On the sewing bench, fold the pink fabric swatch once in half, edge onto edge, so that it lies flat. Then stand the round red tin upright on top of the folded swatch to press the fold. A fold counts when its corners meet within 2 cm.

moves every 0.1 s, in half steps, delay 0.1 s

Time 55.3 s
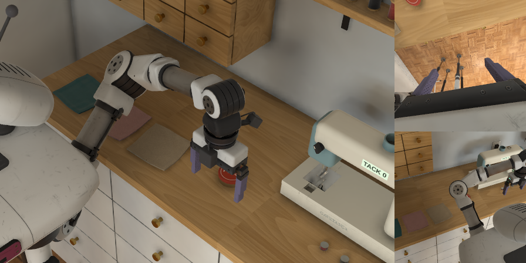C542 R518755492499600500573500431110e468733558

hold
R495502507
R489508519500500500491
R477516539
R467526560500500500492
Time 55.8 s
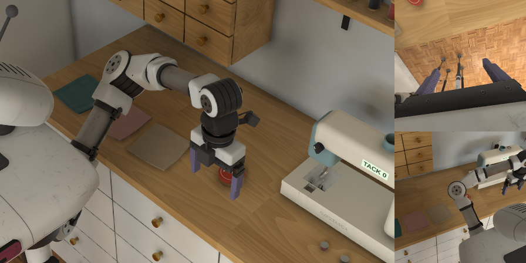C542 R516756494499600500573500431101e466734559

R453532579
R446536590500500500492
R445536594e403538552
R445538594500500500492e385524542
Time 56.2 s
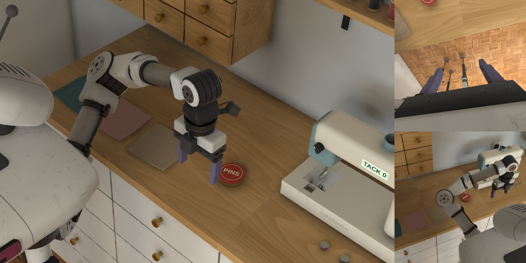C542 R507763511500600500572500431085e455743571

R445536594e379518531
R443536595501500502492e378518521
R443536595e375512508
R443536595501498502491e378512499
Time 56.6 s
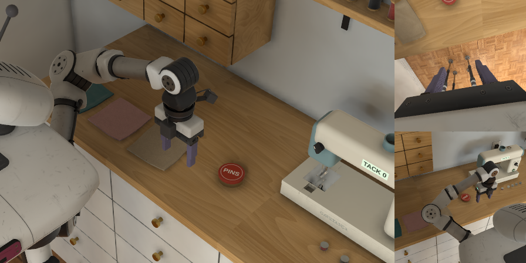C542 R496771530500600500573500431069e431748578

R443534595e378504486
R446534595500500500492e384504478
R443532595e396508473
R443532595501500502492e406506470
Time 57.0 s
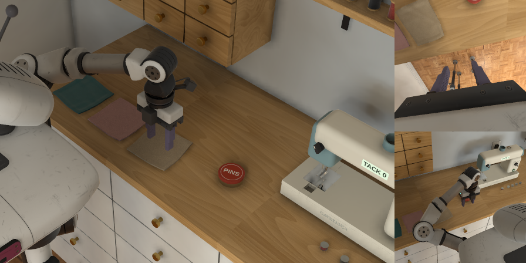C542 R483779552500600499573499431052e400750575

R443532595e418510471
R444534597503498500491e427504467
R444536597e437516474
R443534595500500500495e447522479
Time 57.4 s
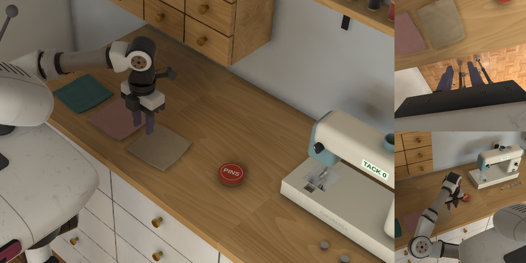C542 R473785570500600500573500432035e388752570

R445536594500500500500e455526482
R445538594e463528486
R446540592e470526488
R446540592e473504483
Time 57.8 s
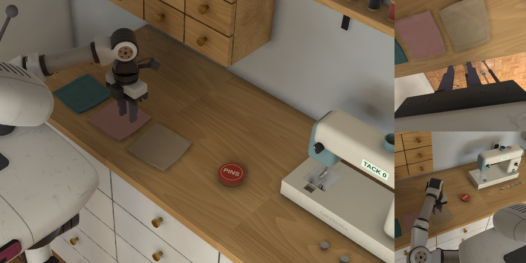C542 R462792589500600499573499432030e378757566

R446542592e481502487
R445542591
R446544592
R446546592
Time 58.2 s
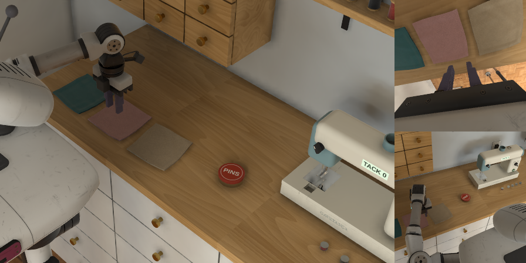C542 R450801608500600499573499432030e374760564

R450544587
R455542581
R466532566
R477522544
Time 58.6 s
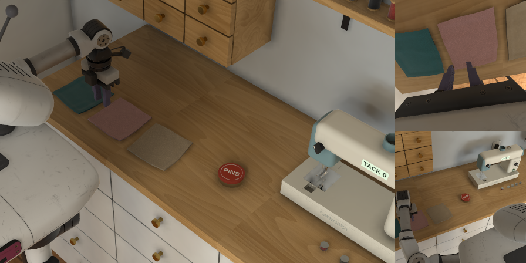C542 R440810626501600499573499432030e373766566

R489510524501500502500
R498506510
hold
hold
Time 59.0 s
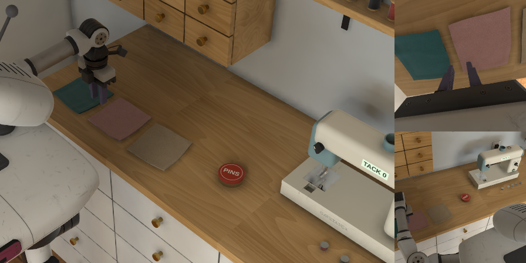C542 R438812630500600500573500432030e375768567

hold
R503504503
R506510508
R513522513500498500500
R518534516
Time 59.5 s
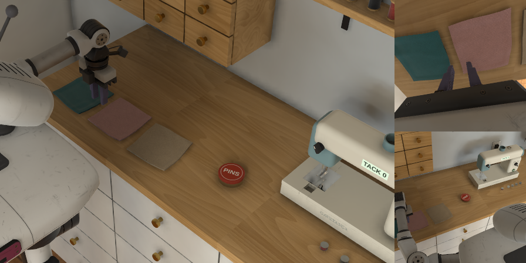C542 R439814631500600500573500432030e376769568

R516540513
R509540508
R504532505
R503522503
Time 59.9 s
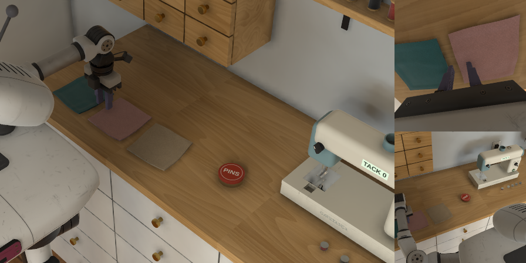C542 R441820634500600500574500433030e378772570

R500510500
hold
hold
hold
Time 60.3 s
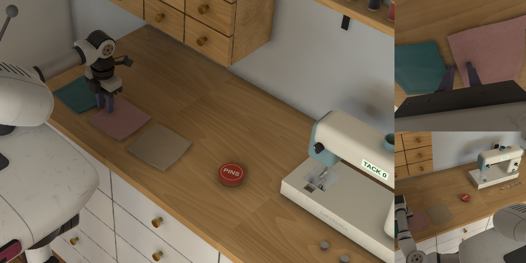C542 R442823634500600500574500433030e378773570

R500502500
R500504500
R500506500
R500508500
R500508500
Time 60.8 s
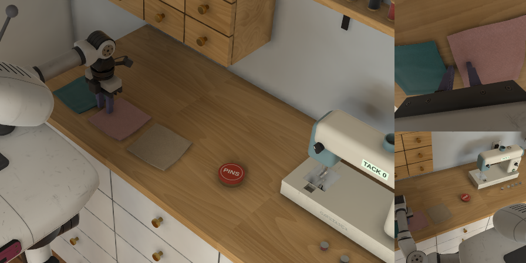C542 R442824634500600500574500433030e378773570

R500508500
R500508500500500500470
hold
hold
hold
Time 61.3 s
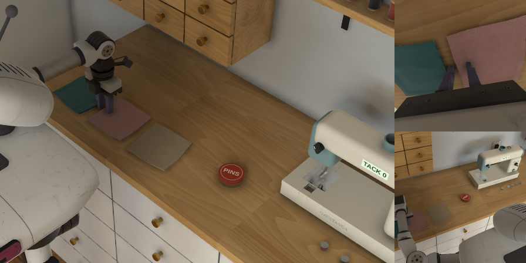C542 R442824634501600500574500433021e378774570

R498506501
hold
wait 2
R500496500
R505484496
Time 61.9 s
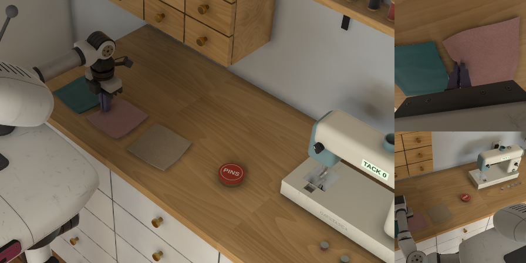C542 R442824634500600500574500433004e378774570

R516466487
R527452476
R538456467
R547470459
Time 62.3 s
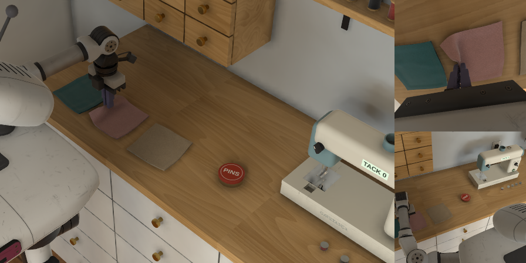C542 R445817630500600500574500433004e378770570

R552488456
R552500453
R547520457
R541534464
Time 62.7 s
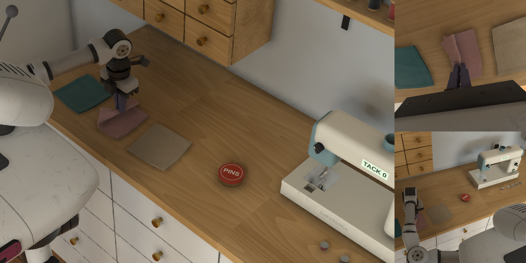C542 R456815621500600500574500433004e381768571

R528536477
R514528489
R503516495
hold
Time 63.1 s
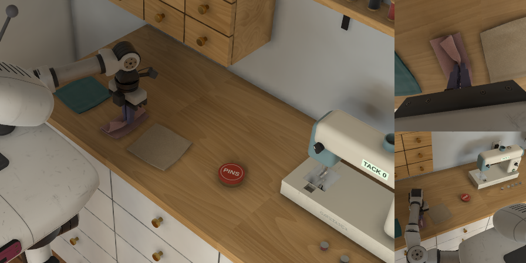C542 R460821617500600500574500433004e382771572

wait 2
R501500502500500500522
hold
R500500500
hold
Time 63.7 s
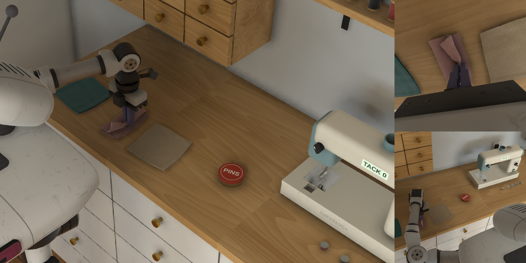C542 R461822617500600500574500433004e382771572

hold
hold
hold
hold
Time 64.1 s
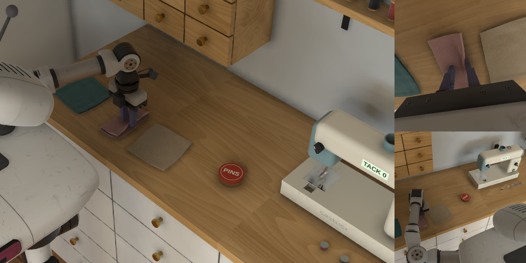C542 R461822617500600500574500433026e382771572

R502494499
R503482497
R517468489500500500516
R535456474
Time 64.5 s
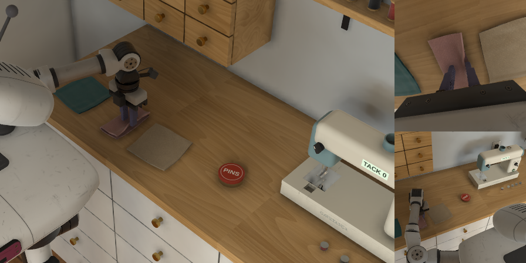C542 R461820616500600500574500433026e382770572

R560458457500500500536
R581474445
R590490440500500500540
R595496436500500500533
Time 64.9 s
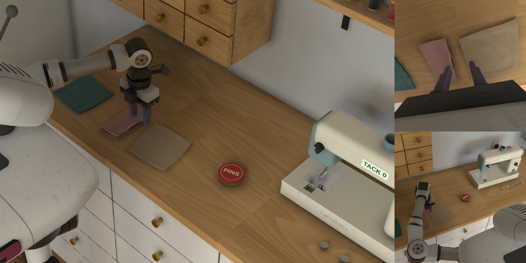C542 R472813608500600500574500433050e388766575

R595498436500500500538
R595498436
R595498436499500498511
R594498434
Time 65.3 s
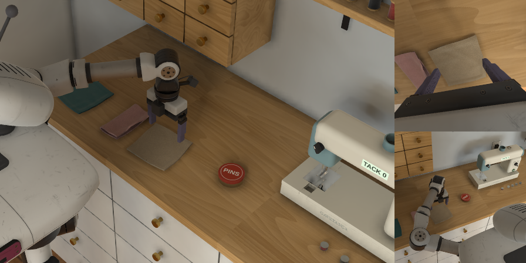C542 R491812595499600500574501433102e403763580

R594502434
R593502437
R595504436
R595502436
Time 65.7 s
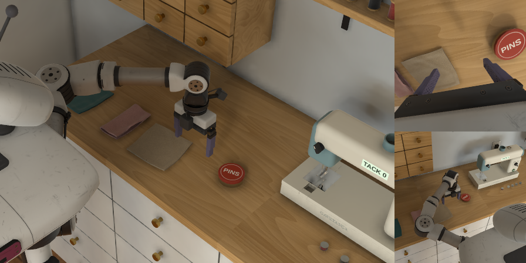C542 R513812580500600500574500433104e425761583

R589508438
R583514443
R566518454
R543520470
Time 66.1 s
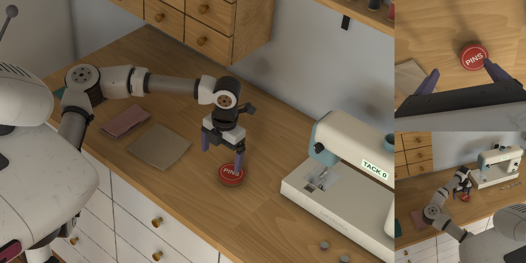C542 R528814569500600500574500433104e439761582

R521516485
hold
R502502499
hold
